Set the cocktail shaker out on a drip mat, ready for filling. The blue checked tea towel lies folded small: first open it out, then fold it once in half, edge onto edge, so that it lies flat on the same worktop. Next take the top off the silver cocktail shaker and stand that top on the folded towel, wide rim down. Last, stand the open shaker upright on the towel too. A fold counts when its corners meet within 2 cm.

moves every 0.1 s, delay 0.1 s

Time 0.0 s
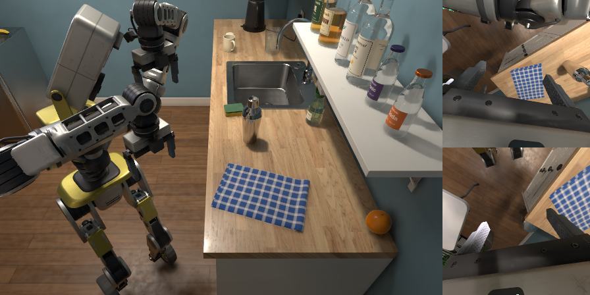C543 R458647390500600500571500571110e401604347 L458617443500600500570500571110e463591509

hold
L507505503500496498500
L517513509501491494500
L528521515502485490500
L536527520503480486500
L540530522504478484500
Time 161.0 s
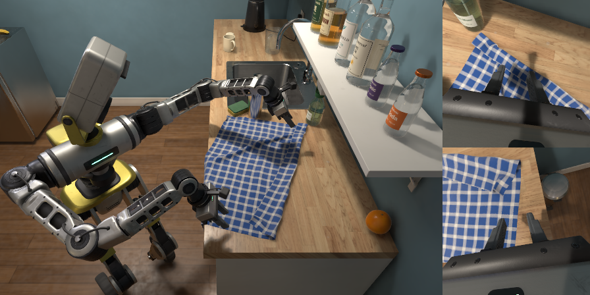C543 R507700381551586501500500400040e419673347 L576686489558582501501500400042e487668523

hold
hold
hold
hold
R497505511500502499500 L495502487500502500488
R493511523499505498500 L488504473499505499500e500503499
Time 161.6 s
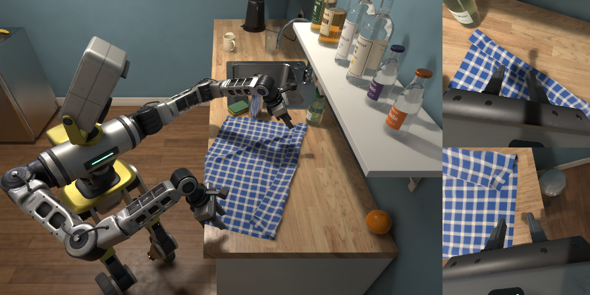C543 R506700382550587500499500400040e419673347 L575686487557582500499500400030e487668522

R491515532499508498500 L481506459499507499500e500503499
R491517533500509498500 L478508451499507499500e502500497
R493520526500506498500 L476509446500508499500
R495522516500504499500 L475509445500508498500
R498521507 L475509445499508498500
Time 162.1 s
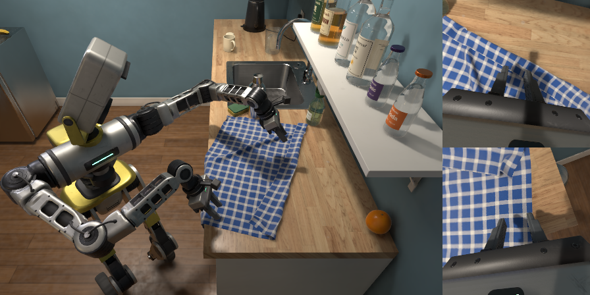C543 R502710396553585493487500401040e421678352 L564690461559580492486500401030e490667520

R500517503 L475509446499509499500
R500513500 L475508446499509499500
R500508500 L475508445499508499500e515487479
R500504500 L475508445499508499500e516484476
L476508446499509498500
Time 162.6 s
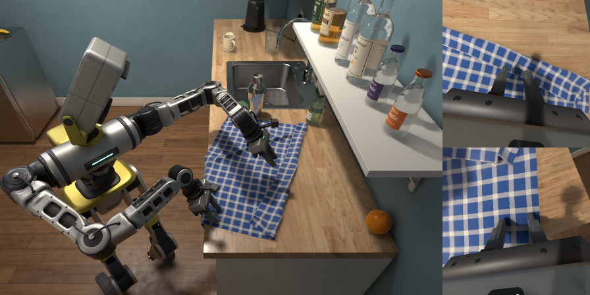C543 R502715397553585493486500401040e421681353 L552694435559579483473499404030e498662510

L476509446500509498500
L476511447500508499500
L480513453499507499500
L485517462499505499500
L492522471
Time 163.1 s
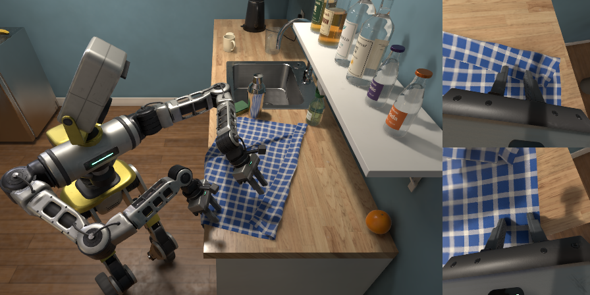C543 R502715397553584492486500401040e421681353 L539701406558577473459500409030e506657493

L496526478500502500500e506499480
L499526484e505503483
L500522488e504505486
L500514493
L500505497
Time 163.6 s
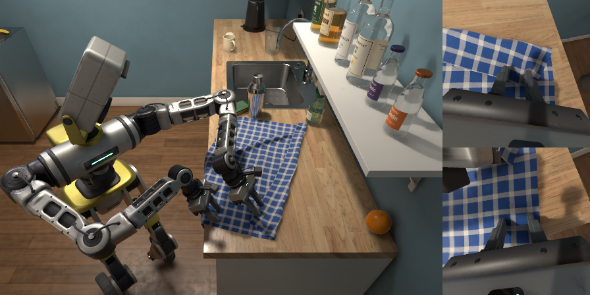C543 R502715397553584493486500401040e421681353 L538713398558577473458500409030e508659484

hold
hold
L501502500
L501506500
L501507500
L501505500
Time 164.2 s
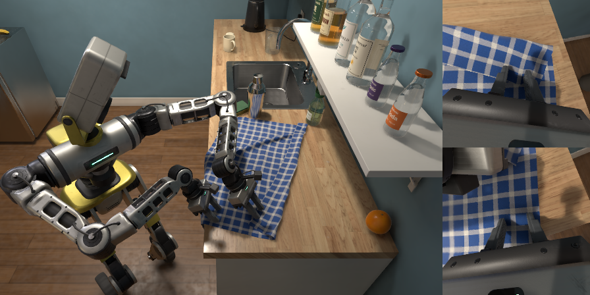C543 R502715397553584493486500401040e421681353 L538714398558577472457500410030e509659484

L500504500
L500504500
L504504499
L511504496
L519504493
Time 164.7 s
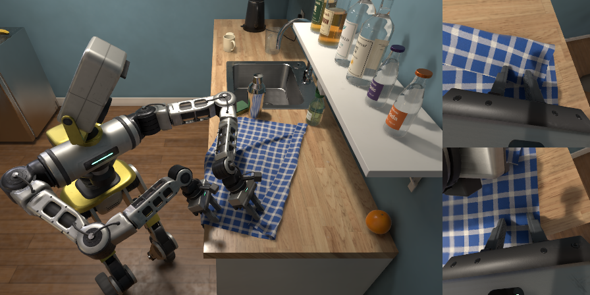C543 R502715397553584493486500401040e421681353 L540715397558576472457500410030e509660483

L525504492
L530504491
L533504489
L534504488
L536504488
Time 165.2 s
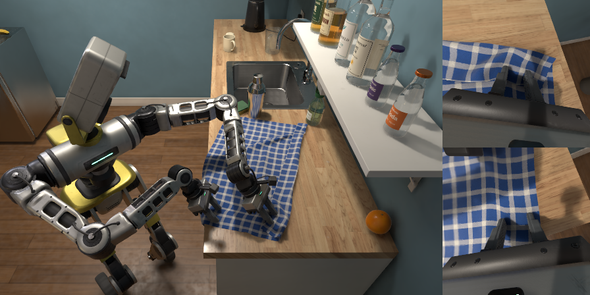C543 R502715397553584492486500401040e421681353 L555715391558577472457500410030e510660476

L537504488
L536504488
L533504488
L531504489
L527504491
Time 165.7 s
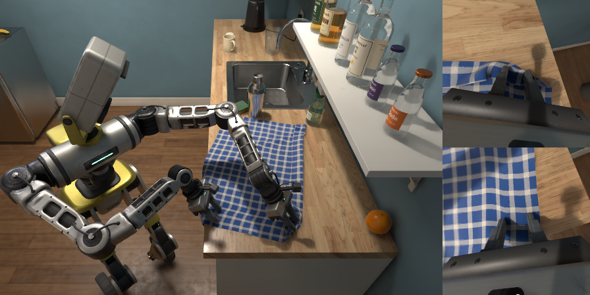C543 R502715397553584492486500401040e421681353 L570715386558577472457499410030e510662465

L524504493
L517505495
L509504497
hold
hold
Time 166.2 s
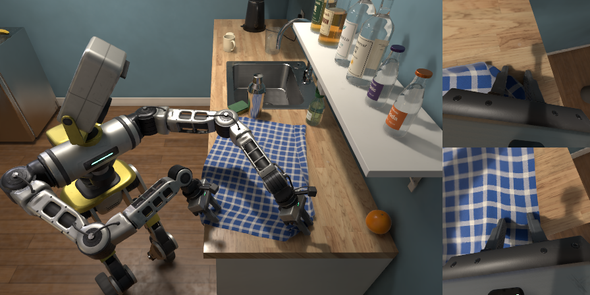C543 R502715397553584492486500401040e421681353 L578715383558577472457500410030e510663459

L502504500
hold
hold
hold
hold
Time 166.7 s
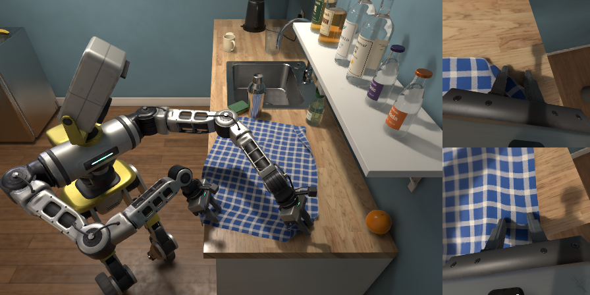C543 R502715397553584493486500401040e421681353 L579715383558577472457500410030e510663459

hold
hold
hold
L502495500500499500486
L500487502
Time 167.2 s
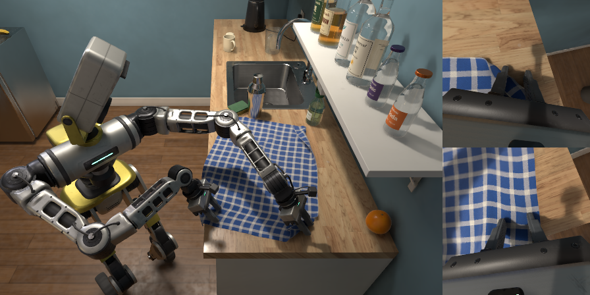C543 R502715397553584493486500401040e421681353 L579715383558577473458500409028e510663459

L492483506
L482486512
L476492516
L474499517
L480506513
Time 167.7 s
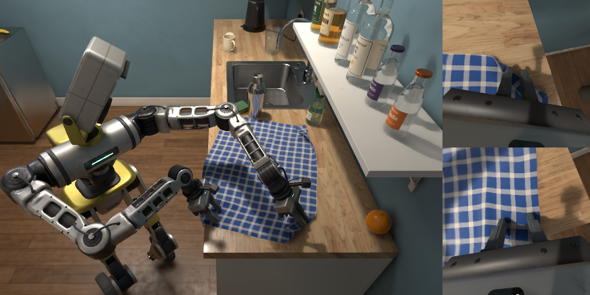C543 R502715397553584493486500401040e421681353 L569709389559576473458500409016e510660471

L489510507
L496509502
L499504501
hold
hold
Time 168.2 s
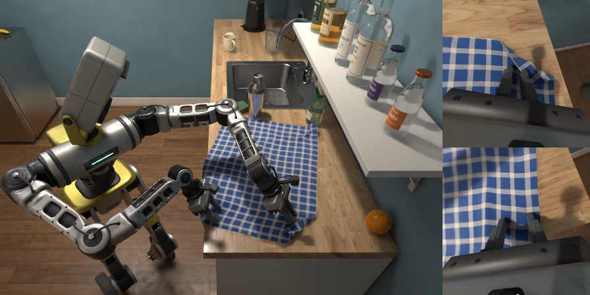C543 R502715397553584493486500401040e421681353 L566712391559576473458500409016e510661473

hold
L499507499
L500513497e500500496
L506512492
L514505487
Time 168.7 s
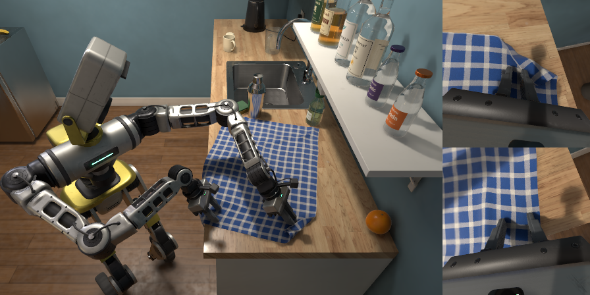C543 R502715397553584493486500401040e421681353 L567715390559576473458500409016e510661471

L517502484
L518501484
L518501484
L518501484
L519501483
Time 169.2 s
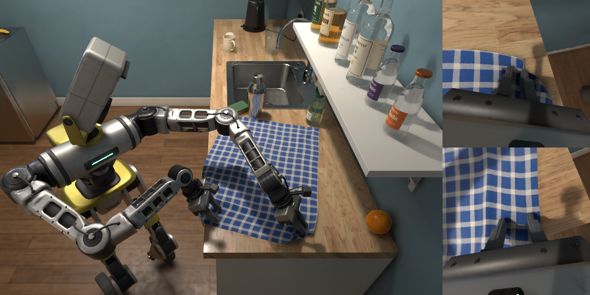C543 R502715397553584493486500401040e421681353 L576715381558577473458500409016e510663459

L519501483500500500524
L518496485
L515490487
L510479494
L505473504500499499520
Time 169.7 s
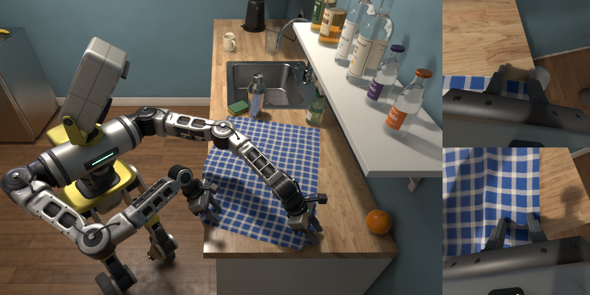C543 R502715397553584493486500401040e421681353 L584709375558577473458500409055e507664445

L503477522499497499500
L502489538499495499500
L501497548500493499500e508489548
L500501549500493499500
L500502549500494499500
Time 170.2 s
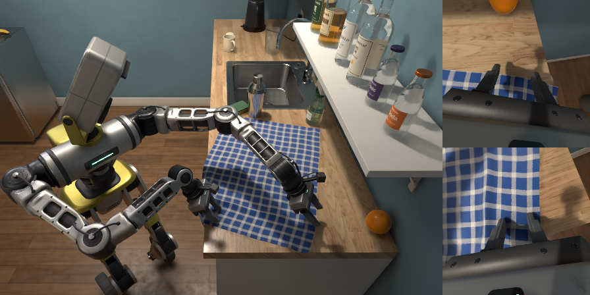C543 R502715397553584493486500401040e421681353 L585704393562575478467500406060e510659465

L500504549499494499500
L500508542499494499500
L500514533500496500500
L500520519501498500500
L500522508
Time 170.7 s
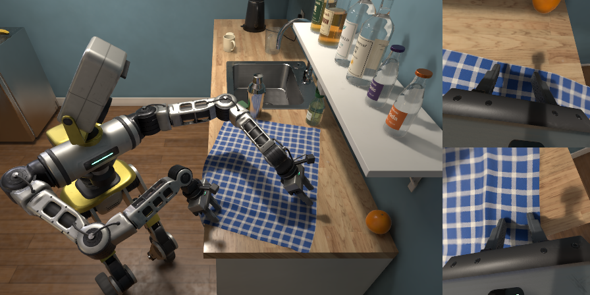C543 R502715397553584493486500401040e421681353 L584711413565574483475500403060e509661482

L500514501
L500505500
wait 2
L500503499
L500508499
L500509499
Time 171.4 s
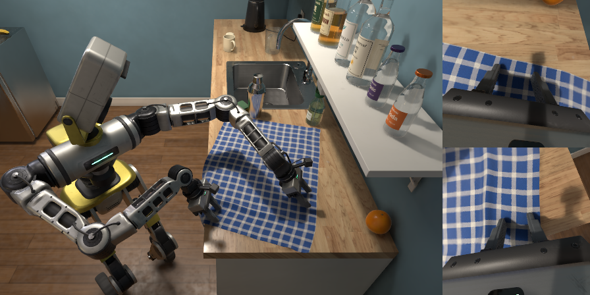C543 R502715397553584493486500401040e421681353 L584714413565574483475500403060e509663482

L501507499
L500507500500500501500
L500506500
R503503497500499501500 L503506500
R509504493500498501500 L508506499500498501500
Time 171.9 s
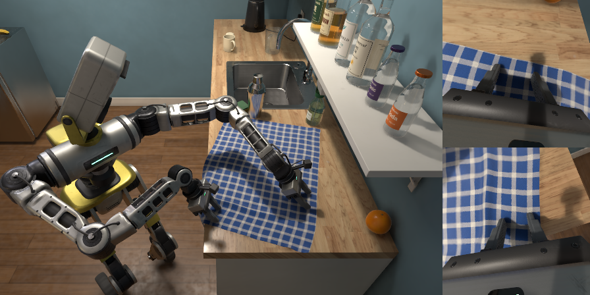C543 R502715397553584493487500401040e421681353 L585715413565574483475500403060e509663481

R516504488500497501500 L513505498500497501500
R520504485500496501500 L517505497500496501500
R523505483500495500500 L521505497500495501500
R526505481500495500500 L522505497500495501500
R528505480500495501500 L523505498500495501500
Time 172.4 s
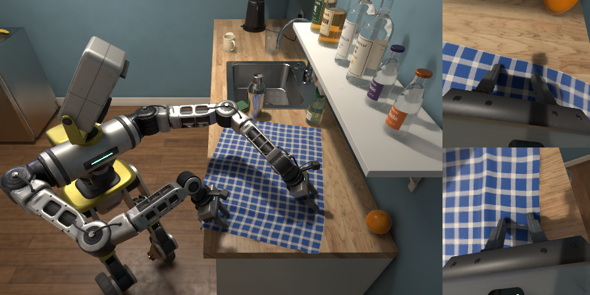C543 R512715390554584497495500400040e422680354 L593715412566574488482500402060e510664472

R529506481500495501500 L524504498500494501500
R528506483500495500500 L523504498500494500500
R526506483500495500500 L522504498500495500500
R524506485500496501500 L520504499500496500500
R520506488500496501500 L517504499500497500500
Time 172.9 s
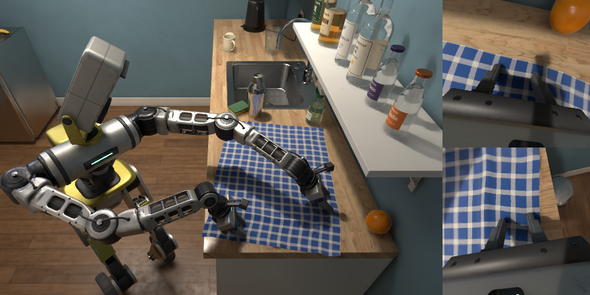C543 R526715382553585502503500400040e427676364 L604715411567574494491500400060e509667456

R513505492 L512504500500498500500
hold
R503505497 L502505500500499501500
hold
hold
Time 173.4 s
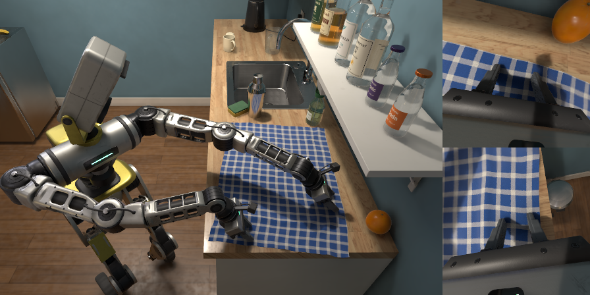C543 R529715380553585503506500400040e429674368 L607715411567574495493500400060e508669448

hold
R499495499e499493495 L495492499500500500490
R496486499e497488489 L489479501500500501490
R488480501500502502500 L481472511500500501481
R479481502500503505500 L472473519500500502500
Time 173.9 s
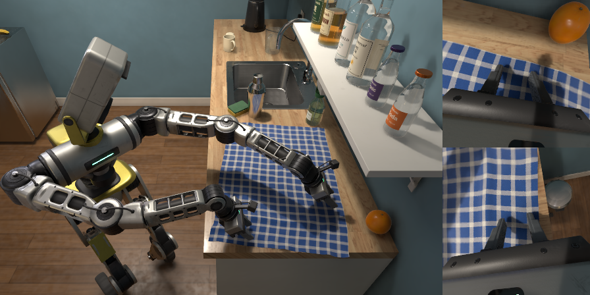C543 R525710380551586502504500400040e428670364 L601707413566575496493500400040e510663460

R472488502500505508500 L467482531500500504500
R465495502501507510500 L463489540500501506500
R462497502501508510500 L460493545501501507500
R461498503500507510500 L459493546501501507500
R466504503500506510500 L460494546501501507500
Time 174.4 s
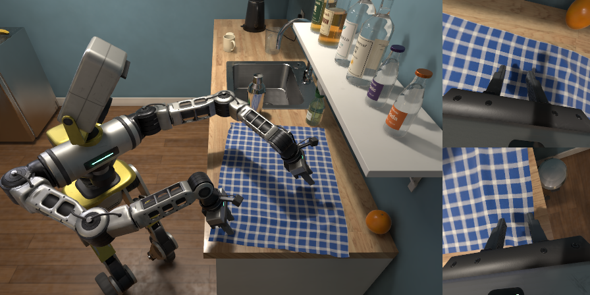C543 R509707381538593497493500400040e423668353 L583701432559580496492500400040e506660492

R474511502501505508500 L460494546501500507500
R485517501501503505500 L460494545501500507500
R494519500 L459494546501501507500
R499514500 L460494547500501507500
L460494547501501507500
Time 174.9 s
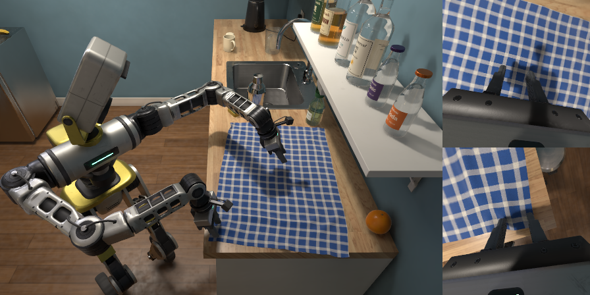C543 R501714381530595496488500401040e421671351 L559698459549587496491500400040e493665517

L461496547501501507500e468519532
L463497549501501507500e466523529
L465500551501500507500e465524525
L466502551501500507500e464523522
L467505552501501507500
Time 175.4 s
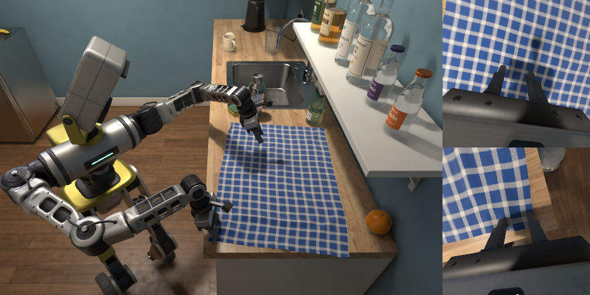C543 R501714381530595496488500401040e421671351 L540697485539592497490500400040e474677532

L469507553501501507500e458510520
L471507554500501507500e451494522
L472508555501501507500e453490518
L474509553501501506500e456488513
L475511550501500506500e460492509
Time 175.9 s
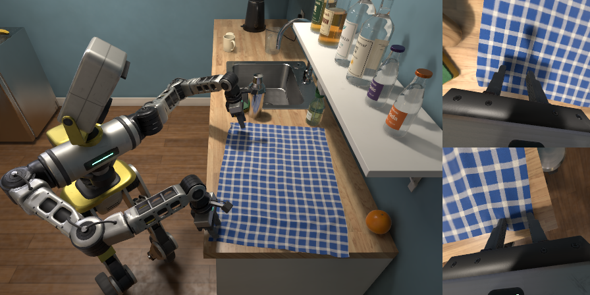C543 R501714381531595496488500401040e421671351 L525701513528596497488500401040e450677541

L480516541501500504500
L488522528500500502500
L495526517
L498525509
L499517504
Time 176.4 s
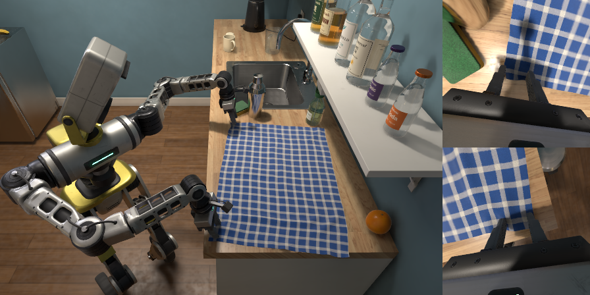C543 R501714381531595496488500401040e421671351 L520713525526597497488500401040e438678542

L500507501
hold
hold
R501502500 L501501493500497500500
R503504500 L502502487500495500500e507503499
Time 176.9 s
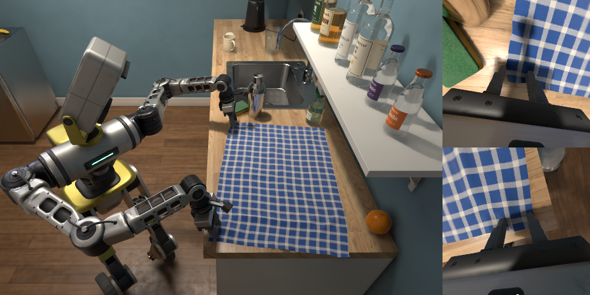C543 R501714381531595496488500401040e421671351 L520714524526597497490500401040e438678542

R502504500 L501501490500496500500
hold
R500500500 L500500500
hold
hold
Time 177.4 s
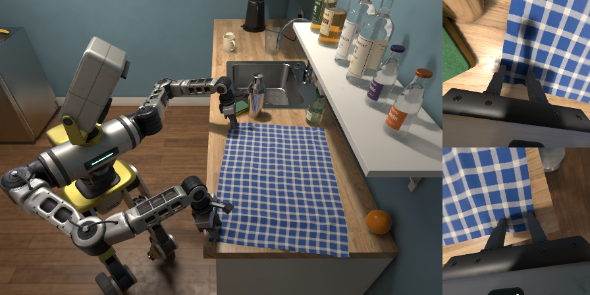C543 R502715381530595496488500401040e421672351 L521714521526597498493500400040e439679542

hold
R500503500 L500503500
R500509500 L500510500
R500511500 L500513500
L500509500
R500509500
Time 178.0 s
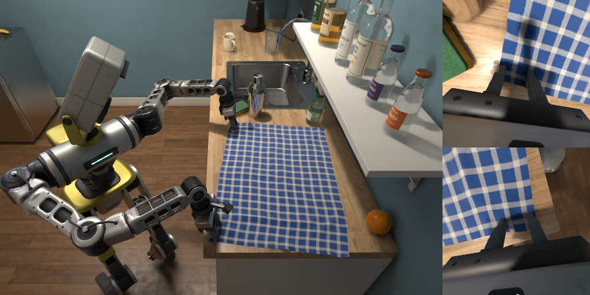C543 R502716381532595496488500401040e421672351 L521716521527596498493500400040e439679542

R500507500 L500507500500500502500
L500505500
R500506500
R500505502500500501490 L500504498500500501490
R500505504 L499504496
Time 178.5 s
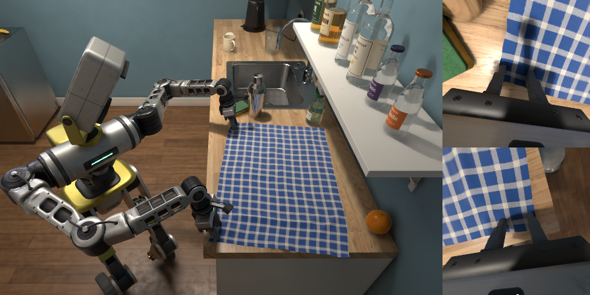C543 R502716382531595496488500401030e421672351 L521716521526596498493500400035e439679542

R500504506500500501490 L499504495500500501490
R501504507 L499504494500500501490
R501505506500500501490 L500504494500500501490
R501505507 L500504494500500501490
R501505506500500501497 L500504494500500501492
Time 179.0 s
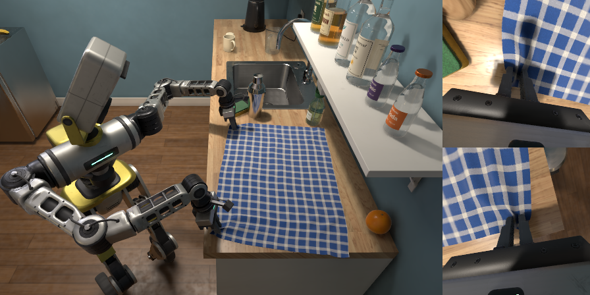C543 R502716384531595496488500401011e422672353 L520716518526597498494500400010e440679542

R501505506 L499504495
R500505504501500501497 L499504497
R500505503 L500504498
R501501500500500500505 L501501500500500500500
hold
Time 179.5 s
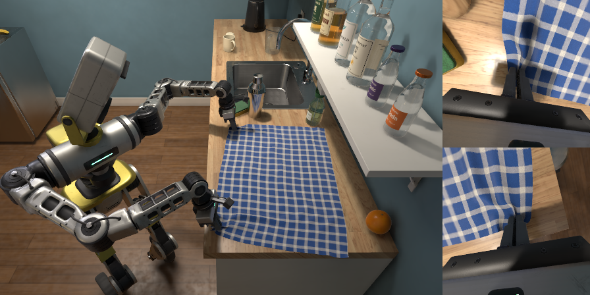C543 R503716386531595496488500401003e423672354 L520716517526597499494500400005e440678542

hold
hold
hold
R500500500500500500495 L500501500500500500495
hold
hold
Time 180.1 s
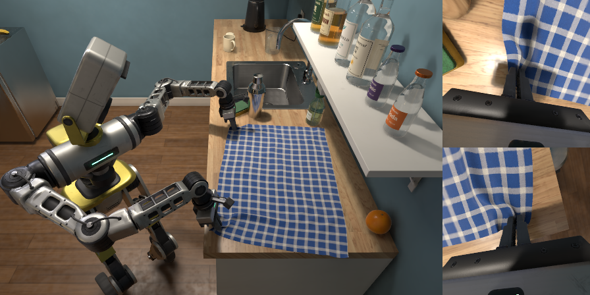C543 R503715386531595496488500401002e423672354 L520716517526597499494500400003e440678542

R500502499
hold
hold
R500495499 L500494500
R500487499 L499486500
R499480499500499498500 L497480500499500499500
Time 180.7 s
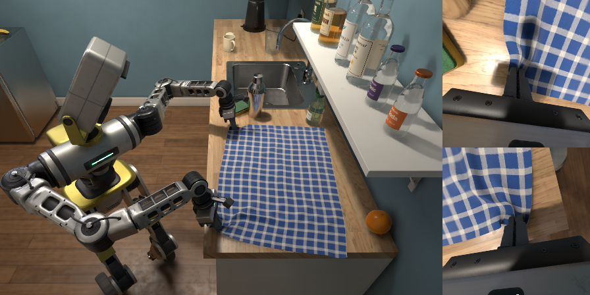C543 R503713385531595496488500401002e423670354 L520713517526597499494500400003e440678542

R496475500501498496500 L493475500498500498500
R493468499503498493500 L488467500496499497500e492502500
R491461499504497490500 L484460500495499495500e489504500
R490457498504496488500 L482457500495499495500e491502500
R490456499503496488500 L481456500495499495500e493500500
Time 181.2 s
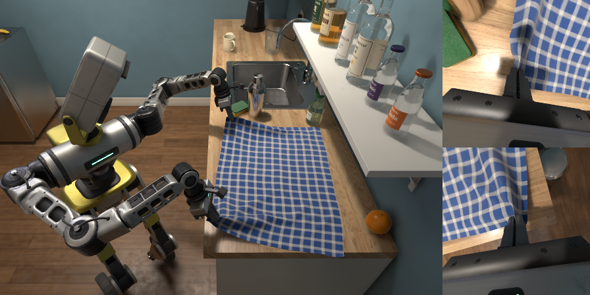C543 R500697385543590501492505400002e417665345 L515697517532594493495495400003e436678542

R491456499503496488500 L482456500494499495500
R491456499504496488500 L482456500494499495500
R490456498504496488500 L482456500494499495500
R490455498504496488500 L482456500495499494500
R490454499503496489500 L482456500495499493500
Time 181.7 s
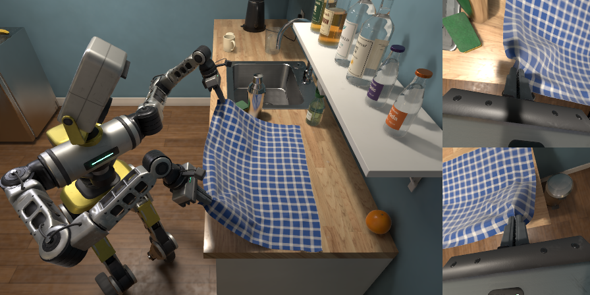C543 R494674384561578510501512401002e409660336 L505673517541590485495485401003e434675543

R490454499503497490500 L483455500495499491500
R491454499502498491500 L484454500496499488500
R491454498501499493500 L485454500497499484500
R491453498501500494500 L485454500498499482500
R491453499501500494500 L485453500498498482500
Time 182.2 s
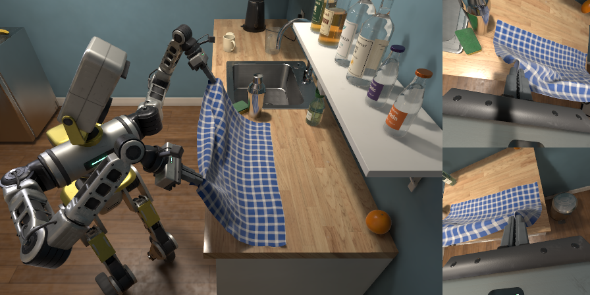C543 R489649383573567516507515401002e405651334 L496649517561577480493480402003e433671543

R492452499501500494500 L485452500497498482500
R492452498501500494500 L485452499497499481500
R491452498501501494500 L484453500498499481500
R491452499501501494500 L484452500498499482500
R491452499501500494500 L483451500498499482500
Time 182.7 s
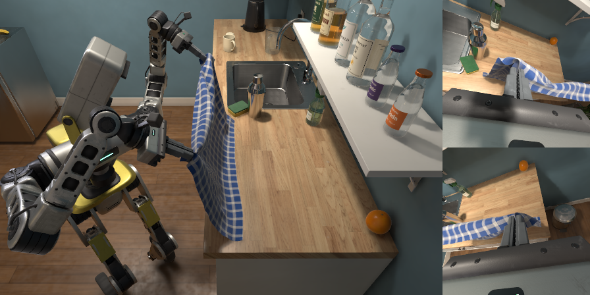C543 R484621383580557516508516402002e402638337 L486621517585549480489479403003e431664543

R492454499501500494500 L484453500498499482500e503486499
R493461499501500494500 L486461500498499484500e503489499
R495470500500500495500 L490471500498499488500e500491499
R497484500 L494483501499499493500
R499495500
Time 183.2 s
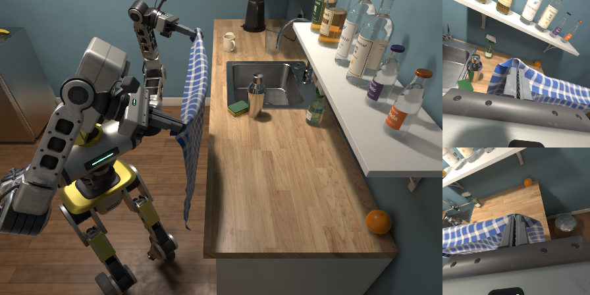C543 R480602382585550517510516402002e400630341 L480602517594527480485480403003e431658542

R501500499501500500500 L501500500
hold
hold
hold
hold
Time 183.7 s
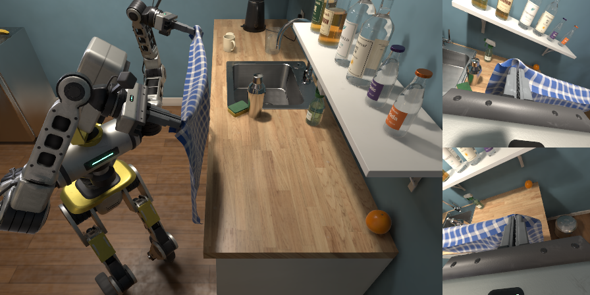C543 R481602382585550517510517402002e400630341 L480602517594526480485480403003e431659542

hold
hold
hold
hold
hold
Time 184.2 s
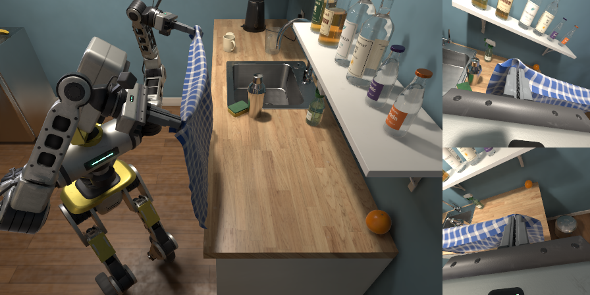C543 R481603382585550517510517402002e400630341 L480602517594526480485480403003e431659542

hold
hold
hold
hold
hold
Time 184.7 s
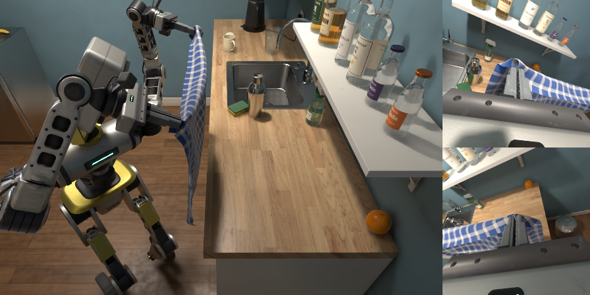C543 R481603382585550517510517402002e400630341 L480602517594526480485480403003e431659542

hold
hold
hold
hold
hold
